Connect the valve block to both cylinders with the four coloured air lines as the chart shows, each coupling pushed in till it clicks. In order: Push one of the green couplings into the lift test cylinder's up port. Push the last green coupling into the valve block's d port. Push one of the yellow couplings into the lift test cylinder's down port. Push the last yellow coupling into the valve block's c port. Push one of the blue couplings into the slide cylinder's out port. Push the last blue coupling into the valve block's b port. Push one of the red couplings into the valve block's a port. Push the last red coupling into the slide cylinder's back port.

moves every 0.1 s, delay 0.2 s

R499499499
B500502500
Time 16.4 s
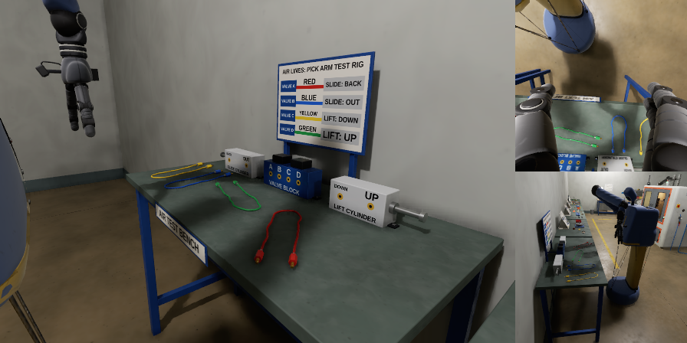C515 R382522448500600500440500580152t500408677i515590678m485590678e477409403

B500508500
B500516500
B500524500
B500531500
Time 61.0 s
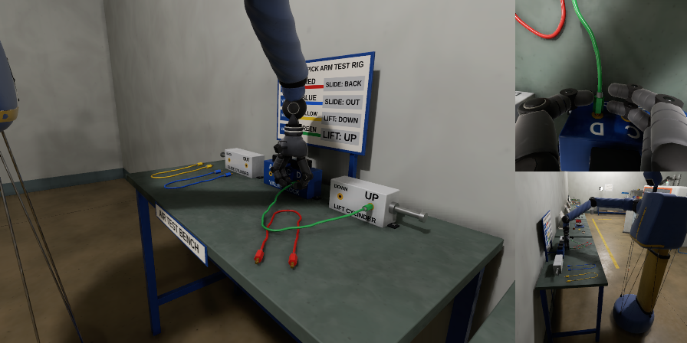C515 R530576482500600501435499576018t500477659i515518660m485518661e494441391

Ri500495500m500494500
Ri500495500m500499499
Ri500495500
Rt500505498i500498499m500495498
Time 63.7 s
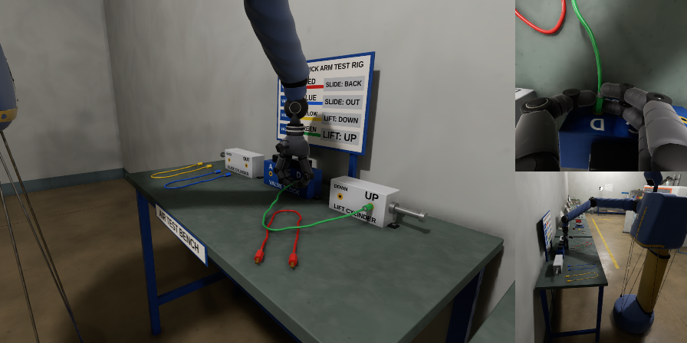C515 R531576483500600501435499576007t500481658i515509659m485513661e493441393

R501497502t500518489i500488492m500483490
R500497501t500508496i500499497m500494495
R499497501t500496500i500512500m500508498
Rt500492502i500515501m500512499
R499497502t500491502i500515501m500512499
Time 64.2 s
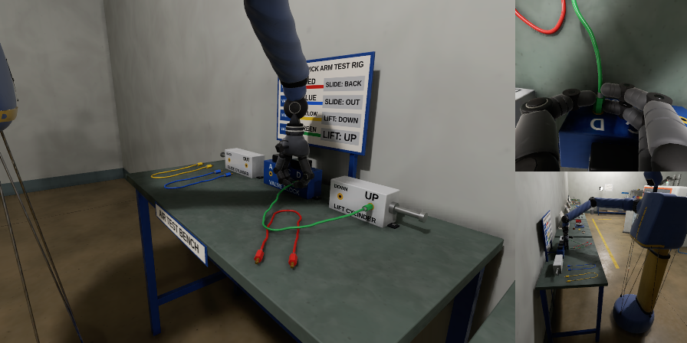C515 R531576483500600501435500576008t500481658i515511659m485514661e493441392

R498497501t500494500i500508501m500510500
R497493501t500499499i500503500m500508500
R496489499
R492481495
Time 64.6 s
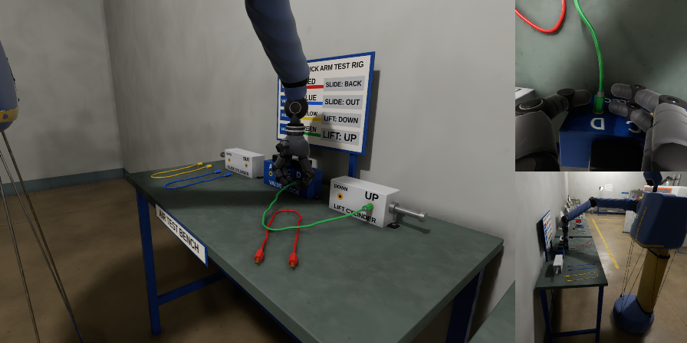C515 R531575483500600501435499576031t500472659i515526660m485526659e494441392

R486475493m500498501
R478473499500499500500m500496501
R471477509500498500500m500496500e500487501
R466486525499497500500
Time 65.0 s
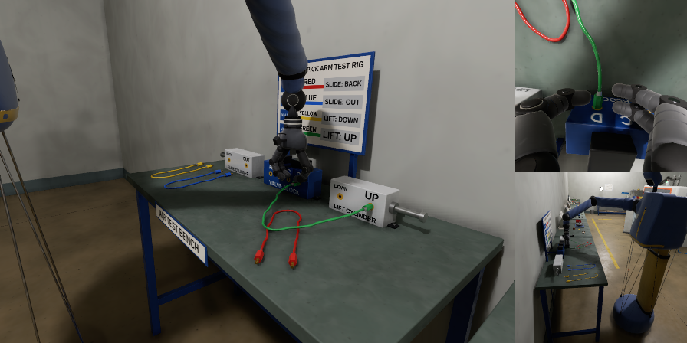C515 R526565481500600501435499576031t500473659i515526660m485528660e494436386

R463495540499496500500
R460501547499496501500
R461501549500496501500e497505543
R462500549500495500500e495503546
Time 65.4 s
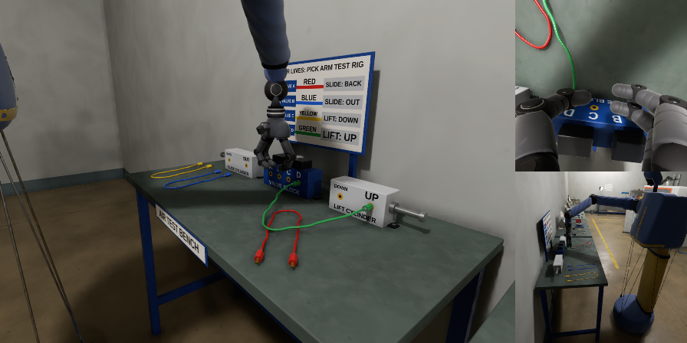C515 R512562494501600501431500573030t500473659i515526660m485526660e493435398

R462500549500495500500e493504548
R463500549500495500500
R463500549501495500500
R461501549501496500500
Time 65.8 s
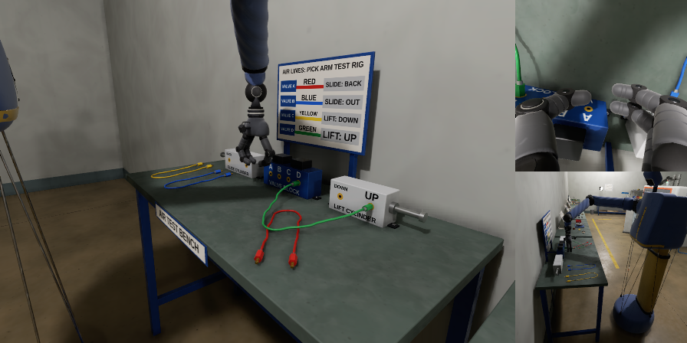C515 R495563516500600500426500568030t500473659i515526660m485526660e490435419

R460501549500496500500e484506550
R460501550500495500500e481504552
R461501550501495500500e481507551
R462502550501495500500e478509550
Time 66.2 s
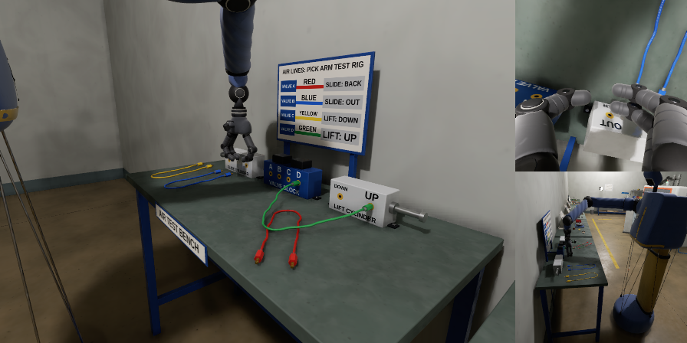C515 R476565540500600500421500561030t500473659i515526660m485526660e483437440

R463503549500496499500e474511551
R463502549501496499500e472507549
R462502549501495500500
R462501550501495500500
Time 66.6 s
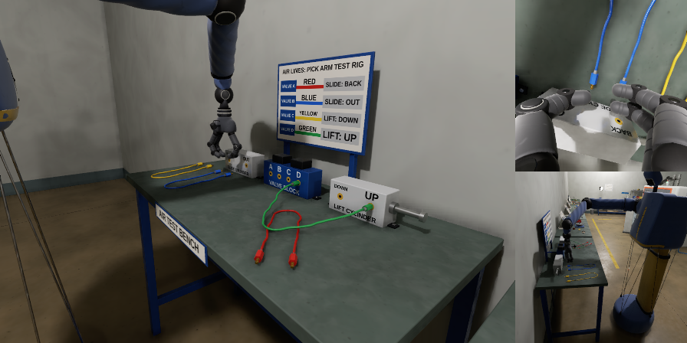C515 R460566562500600500417500556030t500473659i515526660m485526660e471440462

R462504548500496499500
R469506540501496499500
R476512529
R487519515501499500500
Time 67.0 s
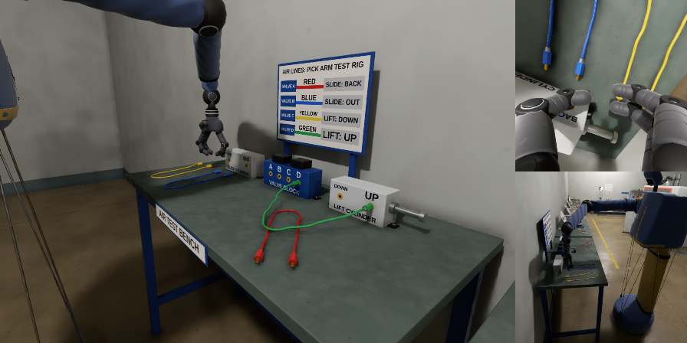C515 R446568581500600500414500551030t500473659i515526660m485526660e456444482

R494521507
R498517502e492511508
R498510500e495506506
R499503499e498505503
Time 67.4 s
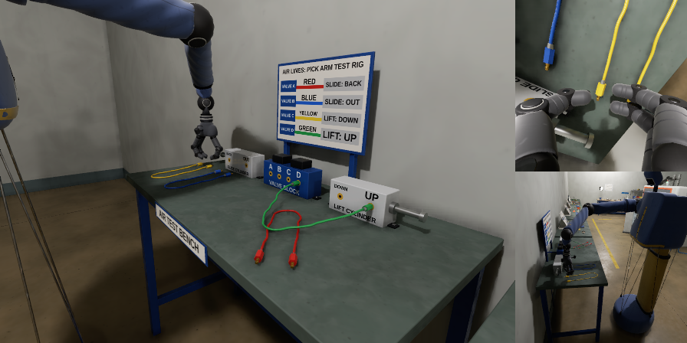C515 R441576588499600500413499549030t500473659i515526660m485526660e450450487

hold
hold
R499499498500502499500
R498499497500504499500
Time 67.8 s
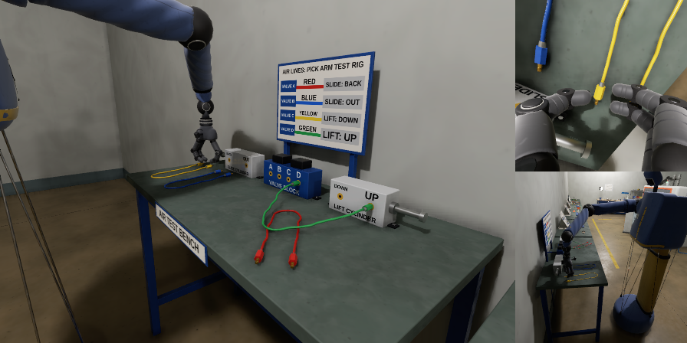C515 R441578588500600501413499549030t500473659i515526660m485526660e450450487

R497502497500506500500
R498505497500506500500
R498508498
R498510499500501500500
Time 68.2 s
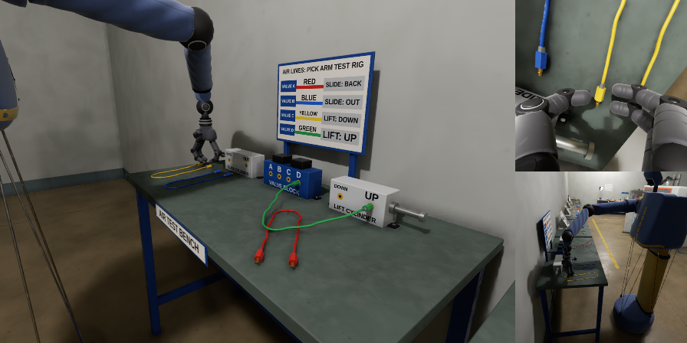C515 R440579587500600501416500555030t500473659i515526660m485526660e451452486

R498508500
R498504500
R499501499
R499500499
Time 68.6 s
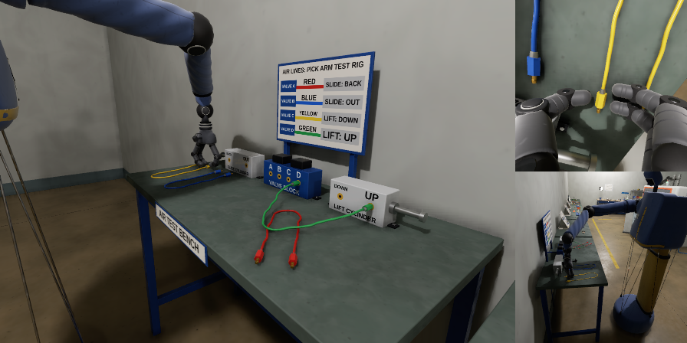C515 R440583586500600501418500557030t500473659i515526660m485526660e450454486

hold
hold
R498499500t500504500i500495500m500495500
hold
R498499500t500504500i500495500m500495500
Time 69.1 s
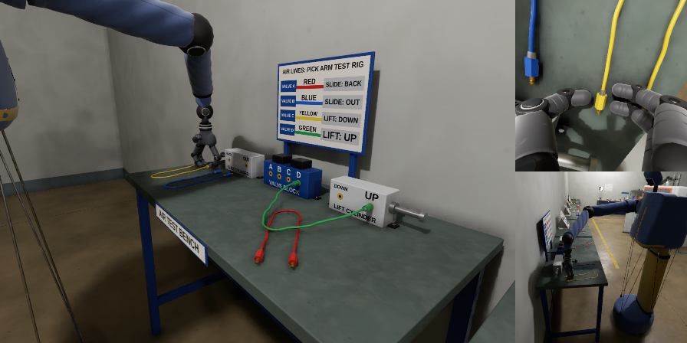C515 R440584586500600501418500557029t500473659i515526660m485525660e450455486

Rt500503500i500495500m500495500
Rt500503500i500495500m500495500
Rt500503500i500495500m500495500
Rt500504500i500495500m500495500
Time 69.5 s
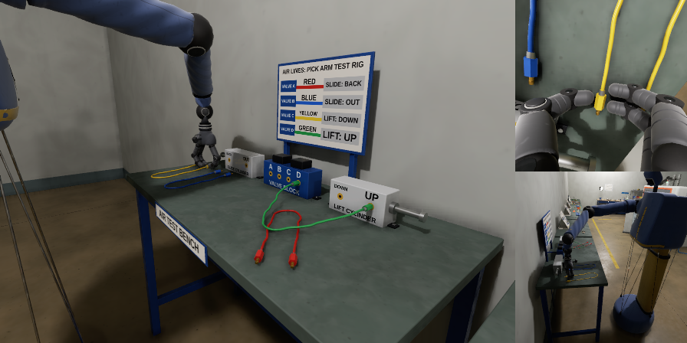C515 R440584586500600501418500557018t500478659i515519660m485519660e450455486

Rt500504499i500495500m500495500
Rt500504499i500495500m500495500
Rt500504500i500495500m500495500
Rt500499500i500495500m500500499
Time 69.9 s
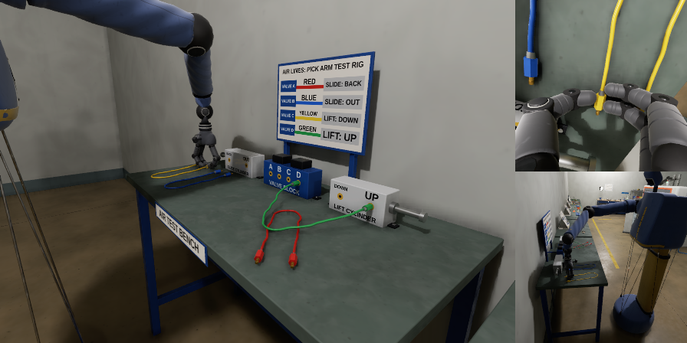C515 R440584586500600501418500557007t500483659i515512660m485513660e450455486

Rt500504498i500497499m500496498
Rt500512493i500491495m500490495
Rt500519489i500487491m500485492
Rt500521487i500484490m500483490
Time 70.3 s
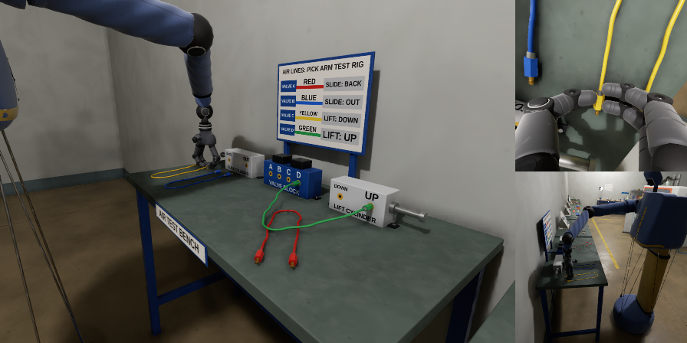C515 R440584586500600501418500557005t500483659i515510661m485512661e450455486

Rm500482490
hold
R499496500t500521486m500481489
R499492500i500483489
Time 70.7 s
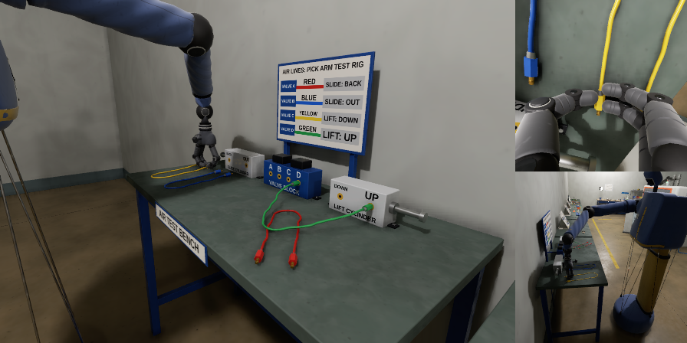C515 R440584586500600501418500557004t500484660i515510661m485512661e450455486

R500487498
R502482495
R508478486500501500500
R515476476
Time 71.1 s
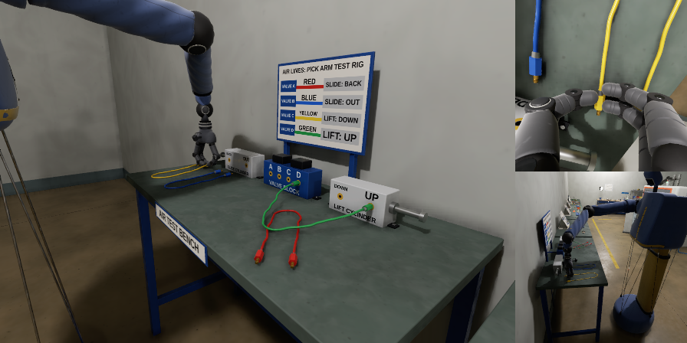C515 R441579585500600501418500557004t500484660i515510661m485513661e453452484

R521473468500502500500
R524471464499502501500e527481468
R524470463499502501500e525475467
R522471463e522466470
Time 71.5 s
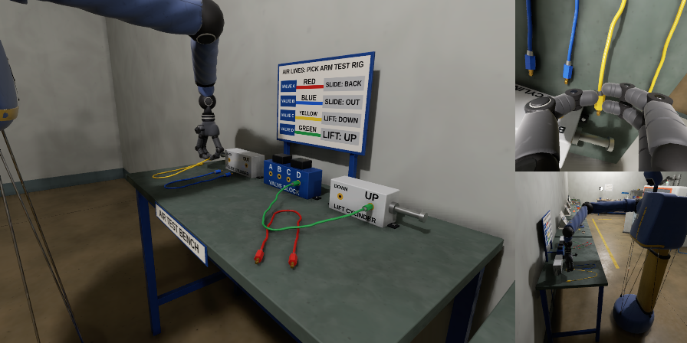C515 R450568572501600501419500559004t500484660i515510661m485513661e465443471

R523475463499502500500e520471469
R526481461499503500500e521482464
R528490457499502501500e521491461
R530493455499502501500
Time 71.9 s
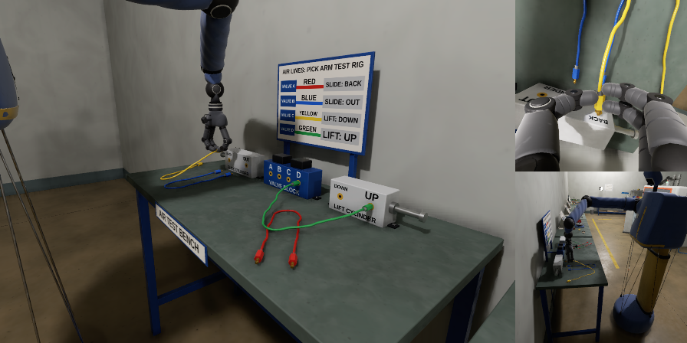C515 R461558556501600501421500561004t500484660i515510661m485513661e476431455

R529497455499503501500
R527499456
R527499456499502500500e514497460
R529498456499503499500e512495461
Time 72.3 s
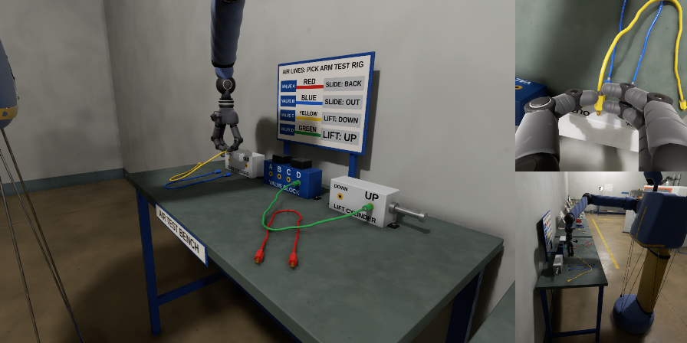C515 R473556538500600501423499564004t500484660i515510661m485513661e485429435

R529497458
R528497457500502500500
R528499457500503500500
R528499457499502500500e507499461
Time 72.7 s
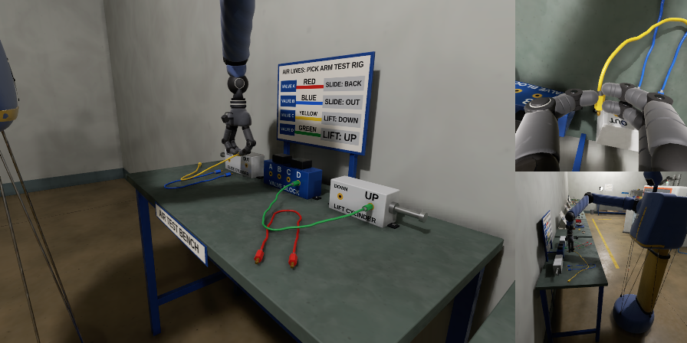C515 R488556516500600501426500567004t500484660i515510661m485513661e490427416

R528499456499502500500e505497462
R527498456499503500500e504498460
R527499455e503502460
R528498455499502500500e502500460
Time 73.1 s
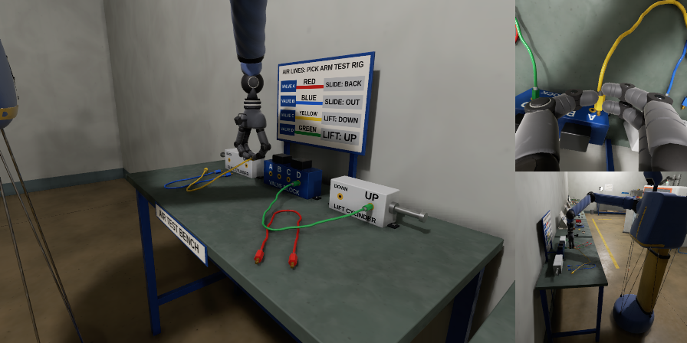C515 R500556499500600501428500569004t500484660i515510661m485513661e493426397

R529498455500503500500e500501462
R529498456e499500464
R528500456499502500500e498503466
R528501457499503499500e498509468
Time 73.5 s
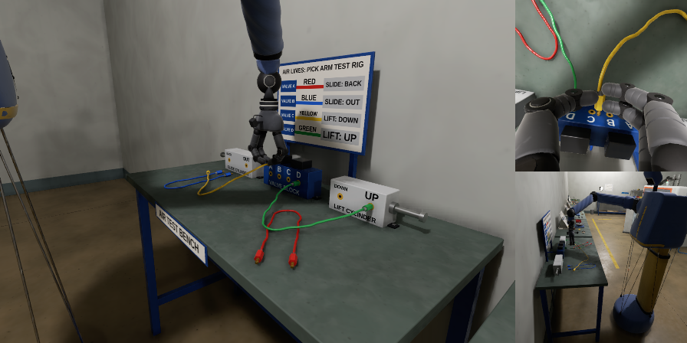C515 R513556479500600501430499572004t500484660i515510661m485512661e493426379

R528507456e497512467
R529509456500502500500e496507471
R528513456499503500500e497510475
R528510458e497507479
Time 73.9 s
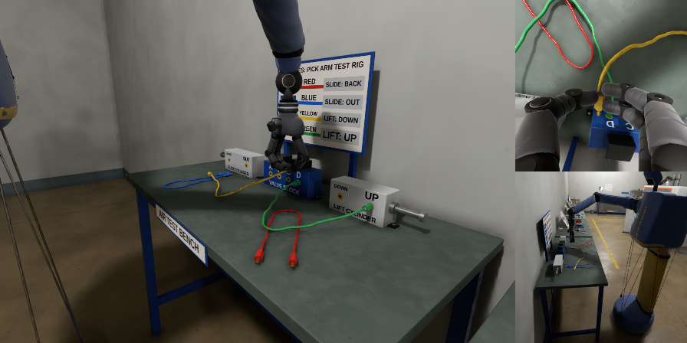C515 R528560457500600501433499574004t500484660i515510661m485512661e492429364

R525514463500502499500e497509484
R523516471500502499500e498514490
R521515484e501511504
R517515497
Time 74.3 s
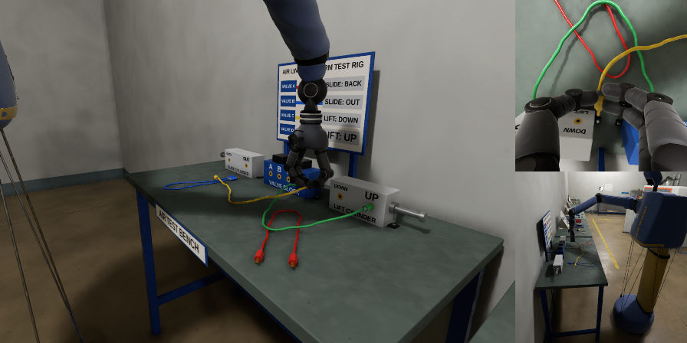C515 R541566441500600501436500577004t500484660i515510661m485512661e490432356

R514512506
R512509507
R508502507
R504499504
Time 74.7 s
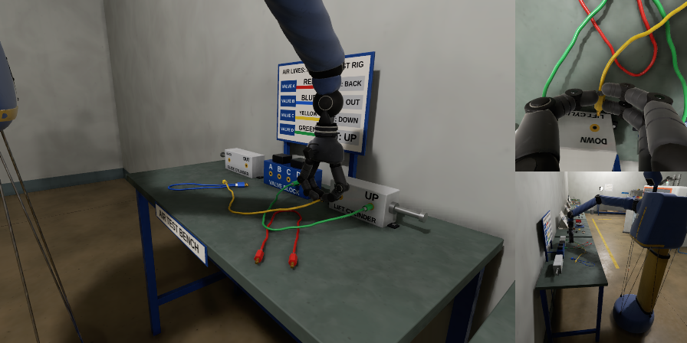C515 R548572441500600500436500577004t500484660i515510661m485512661e492436362

hold
R499498501
hold
hold
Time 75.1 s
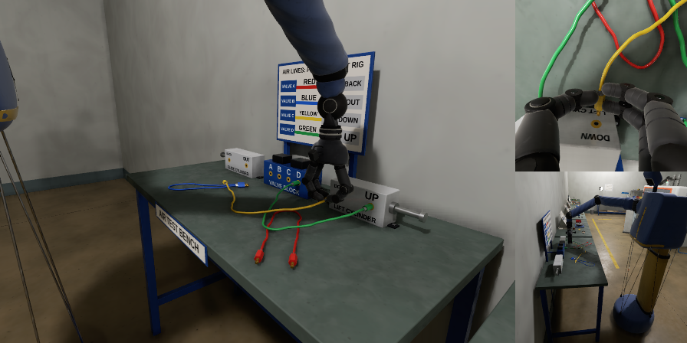C515 R550573442500600500436500577004t500484660i515510661m485512661e492436364

hold
hold
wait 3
R501497502500501501500
R504497504
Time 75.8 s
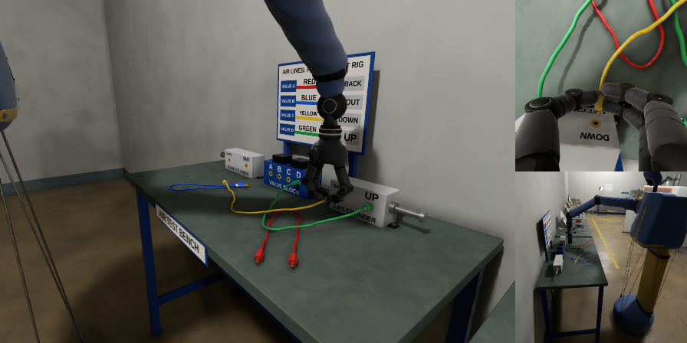C515 R550573443501600500436500577004t500484660i515510661m485512661e492436364

R506497505500501500500
R506497504
R505498503
R504500502
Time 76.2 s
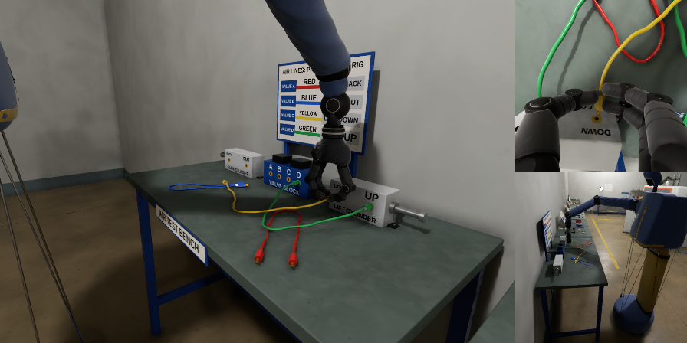C515 R553573444500600500437499578004t500484660i515510661m485512661e492437367

R503500503
R502500503
R501499503
R501498502
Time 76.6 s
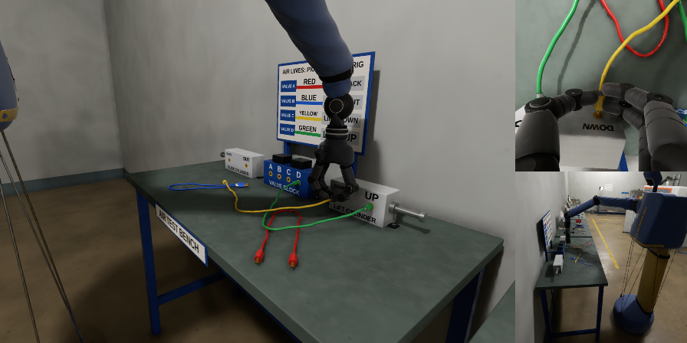C515 R555573446500600500437499578004t500484660i515510661m485512661e493437369

hold
hold
R501498502
R504497504
R505497505
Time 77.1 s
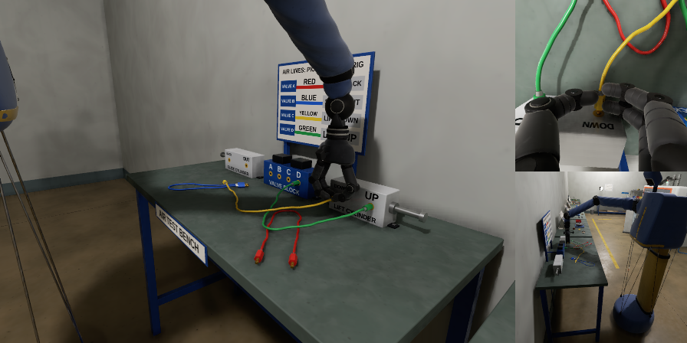C515 R556573446500600500437499578004t500484660i515510661m485512661e493438371

R505498504
R505497505
R505497505
R505498504
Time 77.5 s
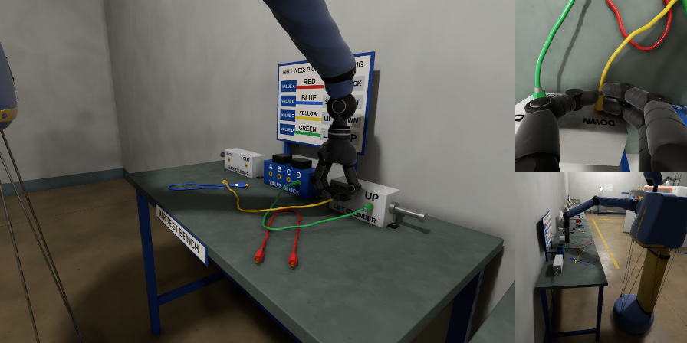C515 R557573447500600500437499578004t500485660i515510661m485513661e493438373

R504498504
hold
hold
hold
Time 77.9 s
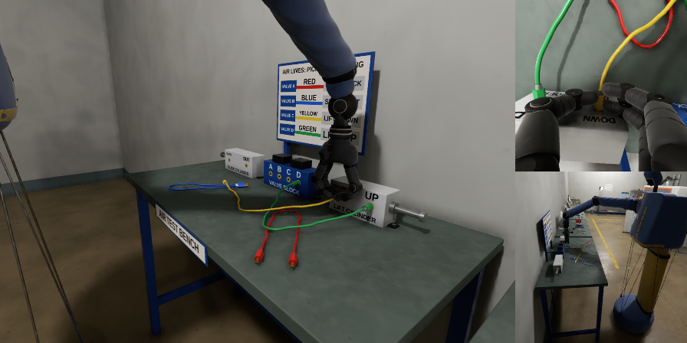C515 R558573448500600500437499578004t500485660i515510661m485513661e493439374

hold
R502498502500500500500t500518487i500485490m500483490
R500497501t500507493i500497495m500495495
R499497500t500494499i500510498m500508498e501499504
Rt500489499i500514499m500512499
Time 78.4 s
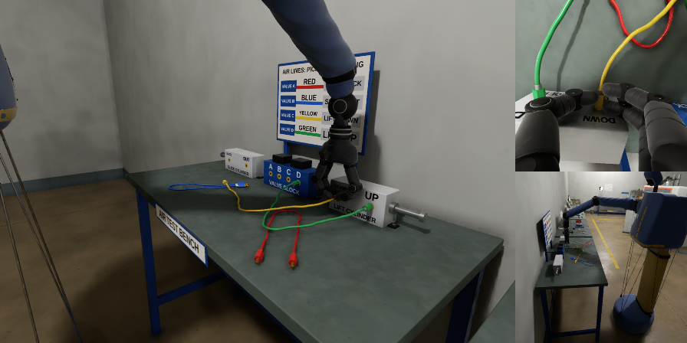C515 R558574448499600500437499577005t500484659i515511660m485513660e493438374

Rt500487501i500515501m500513500
Rt500493501i500508501m500511501
R498494501t500498500m500508500
R497489500m500505500
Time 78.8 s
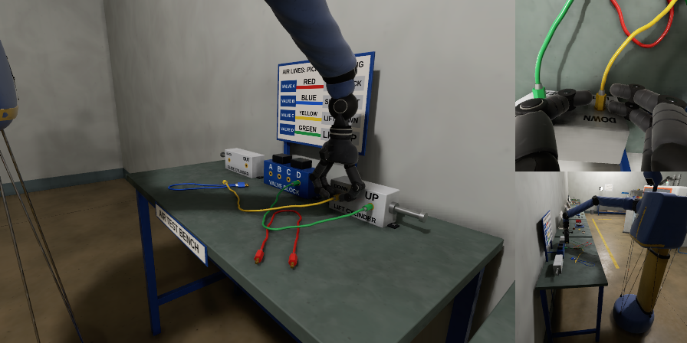C515 R558573448499600500437499577030t500473659i515525660m485525660e493437374

R492481496
R486475494500499500500m500499500
R476474498500496500500m500496500
R467478505500492500500
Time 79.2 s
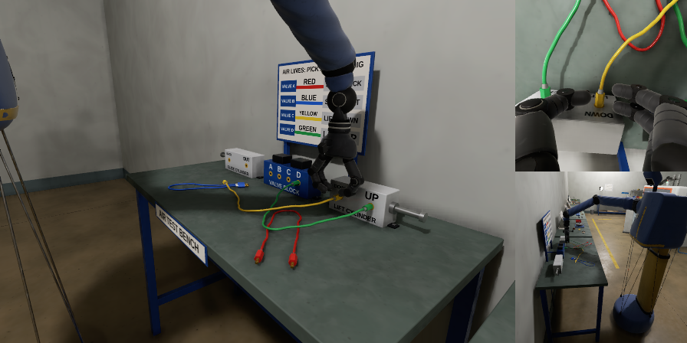C515 R554565446500600501436499577032t500473658i515526660m485529660e492433368

R461487520500486500500m500497500e500490502
R458496533500482500500
R456499541499479500500
R455501542499478501500e503498527
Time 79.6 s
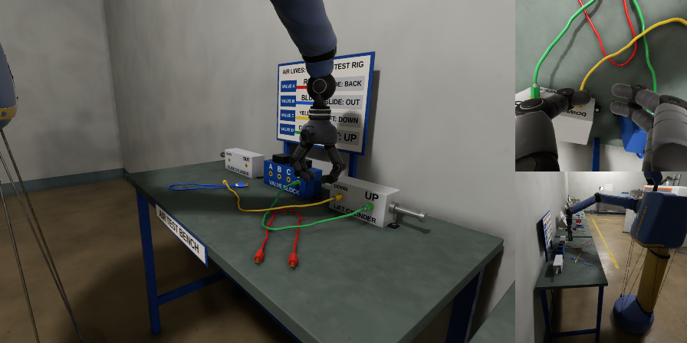C515 R537561456501600501420500560030t500473659i515526660m485526660e492428366

R453500543500478501500e503499528
R451501541500478501500e502499529
R451501541501478500500e502499532
R452504541500479500500e501502536
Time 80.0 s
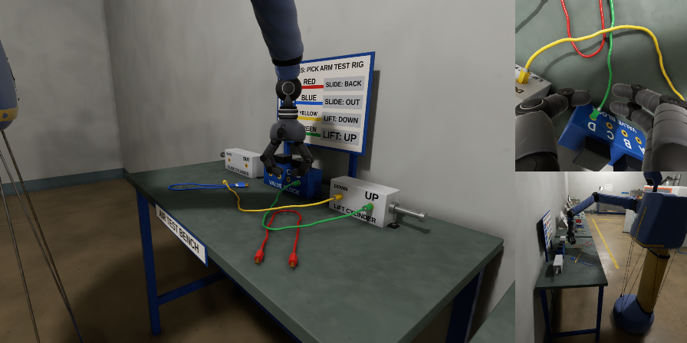C515 R516562475500600500404500529030t500473659i515526660m485525660e493426379

R455502542500479501500e500499540
R455505541500478501500e499504541
R455501543501478500500e498501540
R453502542500478500500e496501544
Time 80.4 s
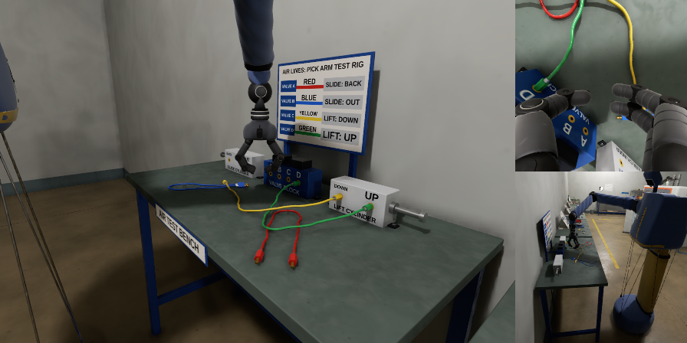C515 R498564491500600500400500500030t500473659i515526660m485525660e493426395

R455502542500478500500e494503546
R458503541501479501500e493505543
R464508534501483501500e493506537
R472513525500487500500
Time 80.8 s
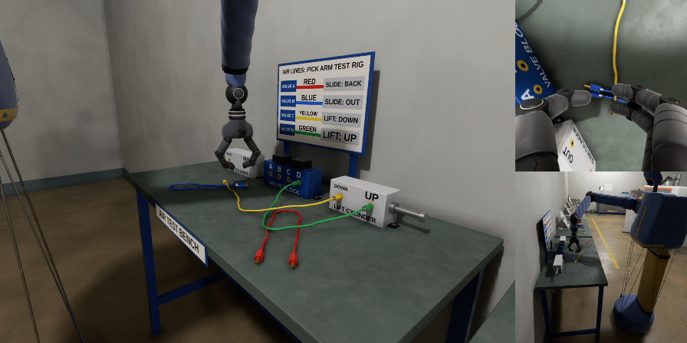C515 R479565509500600500406500467030t500473659i515526660m485525660e490426416

R483519514500492500500
R492522506
R497518501
R498511500501500500500
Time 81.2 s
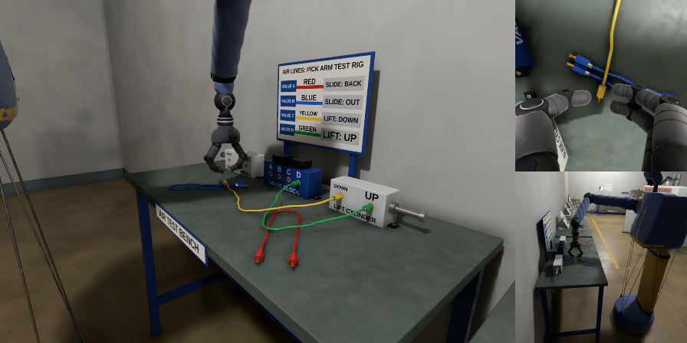C515 R471575517499600500411499455030t500473659i515526660m485525660e488431426

R498504500
hold
hold
hold
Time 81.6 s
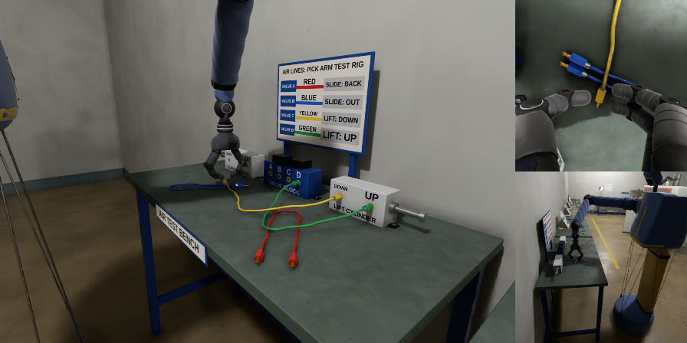C515 R470577517499600501411500455030t500473659i515526660m485525660e488433426

hold
hold
R499499499
hold
R499499500
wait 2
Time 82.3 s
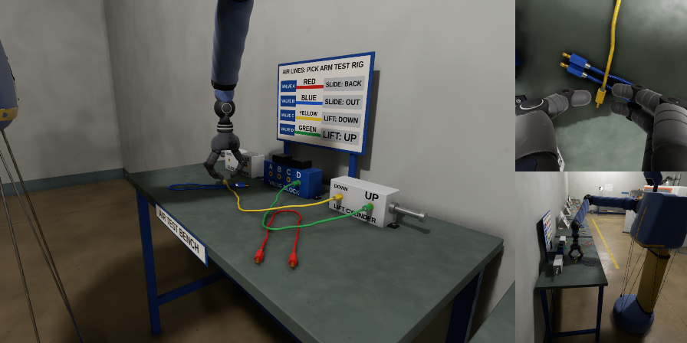C515 R471577517499600501411500455030t500473659i515526660m485525660e488433426

R498502501500502500500
R497505502500504500500
R496509503500505499500
R496511503500505499500
R497510501
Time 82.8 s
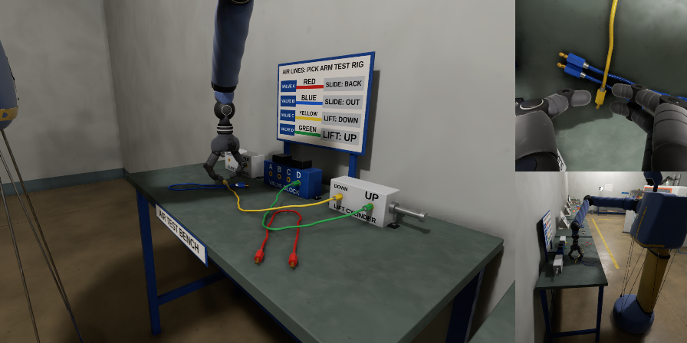C515 R470581518500600501408500460030t500473659i515526660m485525660e488436427

R499506499
R500502499
hold
hold
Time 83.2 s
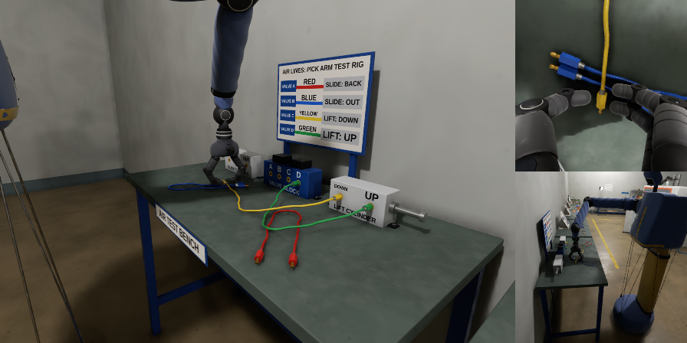C515 R470584518500600501408500462030t500473659i515526660m485525660e487439428

hold
R497499500t500504500i500495500m500496500
R496499500
Rt500504500i500495500m500495500
Rt500503500i500495500m500496500
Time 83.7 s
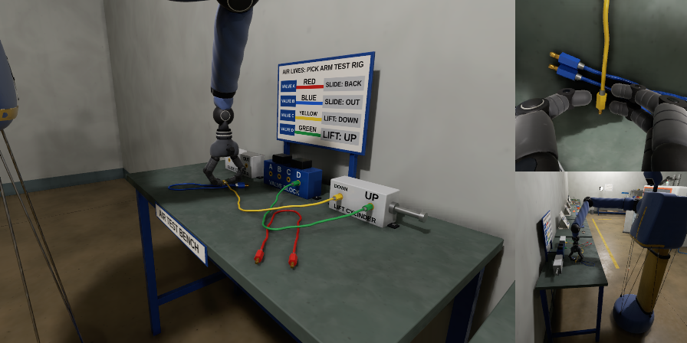C515 R469584518500600501408500462023t500476659i515522660m485522660e487439428

Rt500503500i500495500m500496500
Rt500503500i500495500m500496500
Rt500504500i500495500m500496501
Rt500504500i500495500m500496501
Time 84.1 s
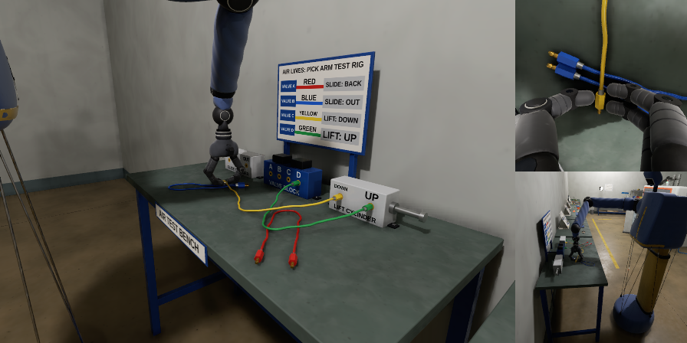C515 R469584518500600501408500461015t500479659i515517660m485518660e487439428

Rt500504500i500495500m500495500
Rt500498500i500495500m500499500
Ri500498499
Rt500505497i500497498m500496498
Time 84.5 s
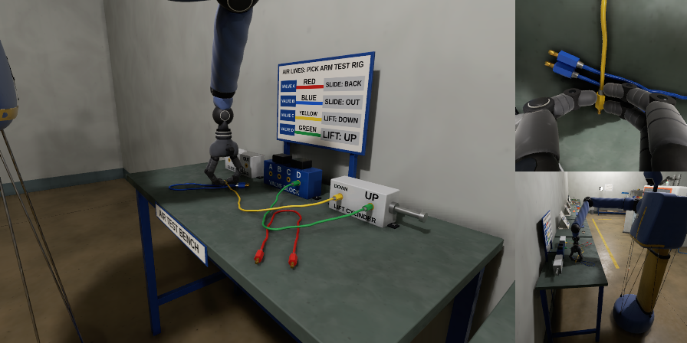C515 R469584518500600501408500461009t500481659i515511661m485515661e487439428

hold
Rt500505498
R498499500
Rt500504498m500496498
